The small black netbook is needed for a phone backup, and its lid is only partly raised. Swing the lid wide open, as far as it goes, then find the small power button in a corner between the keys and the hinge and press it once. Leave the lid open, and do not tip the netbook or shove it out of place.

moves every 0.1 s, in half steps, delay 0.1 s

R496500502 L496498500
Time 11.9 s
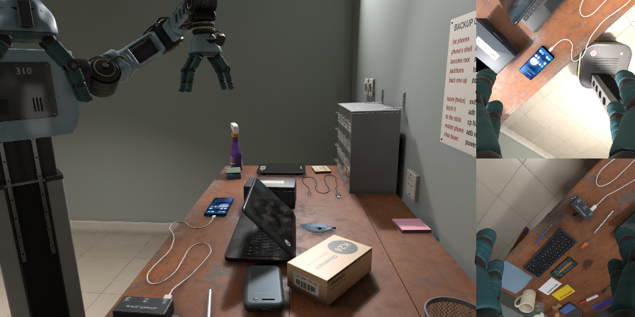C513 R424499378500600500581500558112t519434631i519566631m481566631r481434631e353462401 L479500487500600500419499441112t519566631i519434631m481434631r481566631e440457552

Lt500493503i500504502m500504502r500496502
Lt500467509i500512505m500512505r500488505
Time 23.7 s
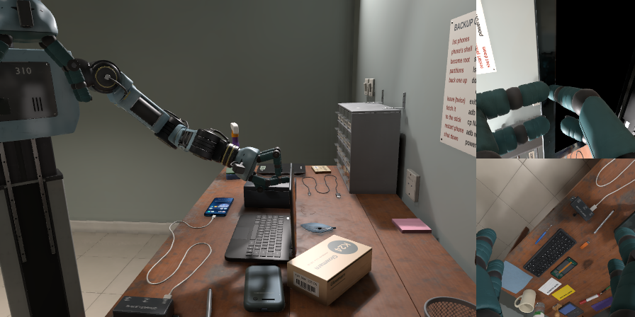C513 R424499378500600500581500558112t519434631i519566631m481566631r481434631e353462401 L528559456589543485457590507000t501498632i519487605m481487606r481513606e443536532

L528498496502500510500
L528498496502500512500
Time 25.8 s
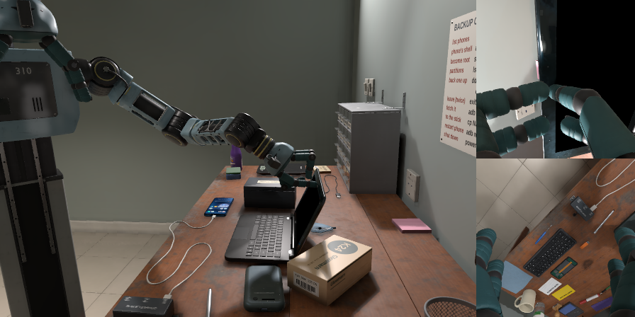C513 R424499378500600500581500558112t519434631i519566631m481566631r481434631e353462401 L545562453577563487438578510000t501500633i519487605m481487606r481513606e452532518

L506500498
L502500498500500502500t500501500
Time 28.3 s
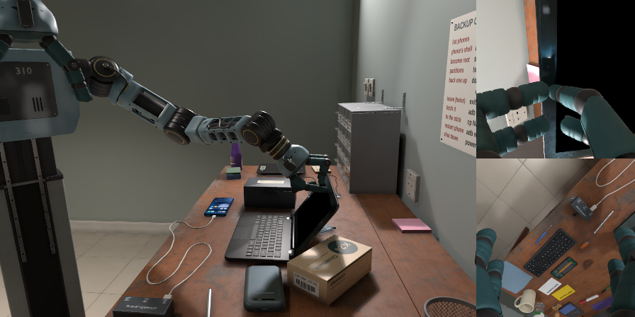C513 R424499378500600500581500558112t519434631i519566631m481566631r481434631e353462401 L551565452570570489431571511000t501500632i519487605m481487606r481513606e455529510

L510506498500500506500
L510506498500500506500
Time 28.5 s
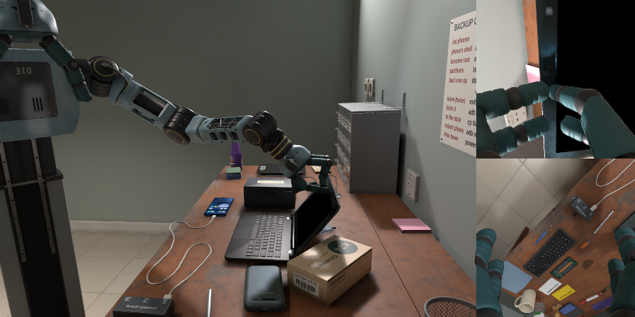C513 R424499378500600500581500558112t519434631i519566631m481566631r481434631e353462401 L552566451569571489430570511000t501500632i519487605m481487606r481513606e455528508

L508504498
hold
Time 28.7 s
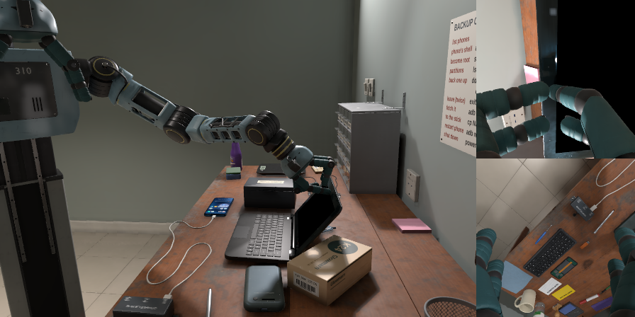C513 R424499378500600500581500558112t519434631i519566631m481566631r481434631e353462401 L553566451568572489428569511000t501500632i519487605m481487606r481513606e456528507

hold
hold
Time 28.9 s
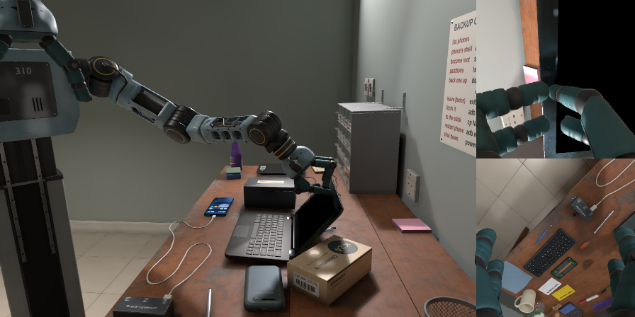C513 R424499378500600500581500558112t519434631i519566631m481566631r481434631e353462401 L553567451568573489428569511000t501500632i519487605m481487606r481513606e456528506

L494496502t500499500
L492494502
L492492504
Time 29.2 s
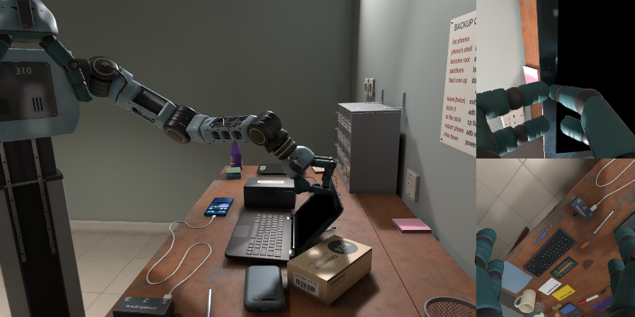C513 R424499378500600500581500558112t519434631i519566631m481566631r481434631e353462401 L553566451568572489428569511000t501499632i519487605m481487606r481513606e456528507

L492492504
L492492504
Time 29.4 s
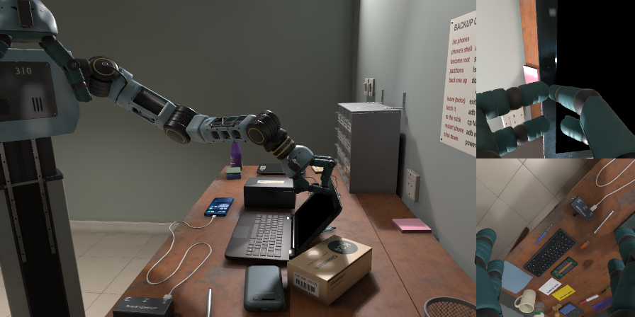C513 R424499378500600500581500558112t519434631i519566631m481566631r481434631e353462401 L552566451568572488428569511000t501499632i519487605m481487606r481513606e456528508

L490492504
L490492504
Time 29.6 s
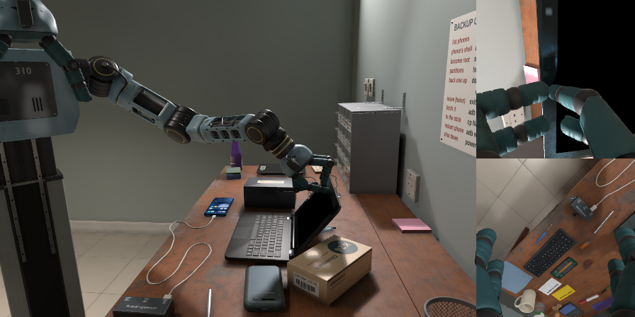C513 R424499378500600500581500558112t519434631i519566631m481566631r481434631e353462401 L551565452568572488428569511000t501499632i519487605m481487606r481513606e455528508

L486490504500500502500
L482492510502500504500t500501500
